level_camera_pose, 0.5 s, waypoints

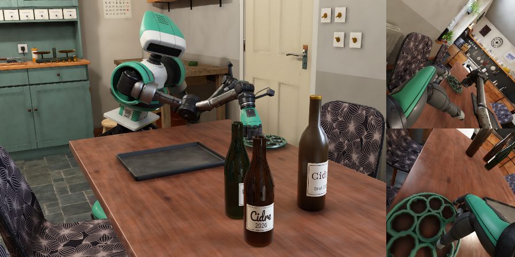R 236 466 1549, 9 99 10, 7 10 -99, 70, tips 15 -13 123, 15 100 125, 6 43 74, -10 40 66, -21 39 59. L 203 322 1958, -38 13 -91, -92 3 39, 96, tips 15 12 123, 21 -106 124, 4 -106 125, -13 -107 122, -28 -104 102. Camera 1238, -1 25 97, 100 3 0
R559617637509599510507510401070t500500500i500500500m500500500r500500500l500500500 L551581739462513409408503539096t500500500i500500500m500500500r500500500l500500500

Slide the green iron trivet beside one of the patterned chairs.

R559617638509599510507510401056t501510503i500491502 L551581739461513409408503539096
